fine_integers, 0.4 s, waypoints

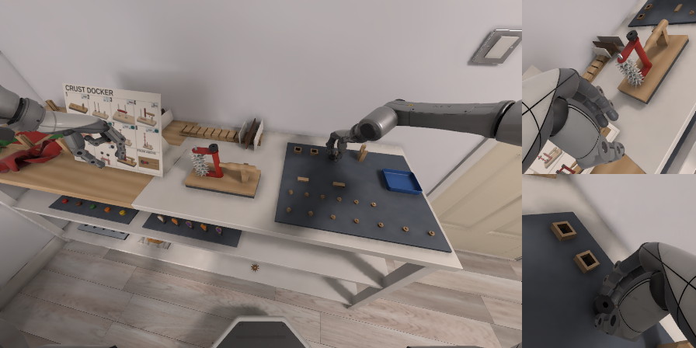R 719 -294 38, 0 0 -100, 97 23 0, 22, tips 15 31 134, 26 70 135, 7 69 135, -11 46 60. L 511 406 204, 0 0 -100, -78 62 0, 30, tips 15 -28 135, 26 -74 136, 7 -74 135, -11 -44 71. Base. Head 0 46. Camera 136 1 532, 70 0 -72, 0 -100 0
71915,-29414,3811,19500,24587,-31,2197,1536,3105,13404,2602,6980,13530,660,6864,13524,-1087,4632,6014,51081,40615,20368,13628,-28304,47,2987,1473,-2756,13468,2554,-7371,13585,665,-7354,13536,-1094,-4375,7103,0,0,0,24,7970

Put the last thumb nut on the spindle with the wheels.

71849,-29483,4855,19540,24602,-85,778,1636,4700,12991,2474,6200,13324,653,6057,13311,-1084,4554,6081,51070,40613,20375,13470,-28320,61,2979,1492,-2757,13470,2552,-7372,13584,663,-7355,13533,-1093,-4381,7103,31,15,-5,35,7967
